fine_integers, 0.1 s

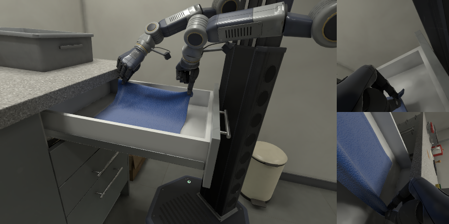R 256 -307 859, 29 -36 -89, 76 65 -1, 0, tips 15 38 125, 16 53 126, 6 45 63, -10 43 56, -22 42 51. L 74 -100 860, 0 0 -100, 50 87 0, 0, tips 15 -38 125, 16 -53 126, 6 -45 62, -10 -43 56, -22 -42 51. Camera 495 419 1067, -49 -77 -41, -85 52 7
25558,-30746,85861,11257,24467,-2896,0,1500,3816,12508,1649,5320,12602,605,4503,6276,-1006,4346,5570,-2178,4170,5062,7384,-9986,86036,8133,30309,42,0,1487,-3806,12470,1634,-5287,12601,633,-4524,6244,-1004,-4340,5579,-2184,-4170,5098

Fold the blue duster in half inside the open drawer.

25836,-30478,85886,11251,24460,-2896,0,2091,8088,10017,2563,1187,9903,605,4504,6264,-1019,4374,5553,-2103,4090,5129,7638,-9756,86078,8140,30315,52,0,2075,-7984,10018,2629,-1021,9808,635,-4447,6305,-1016,-4369,5556,-2147,-4169,5101
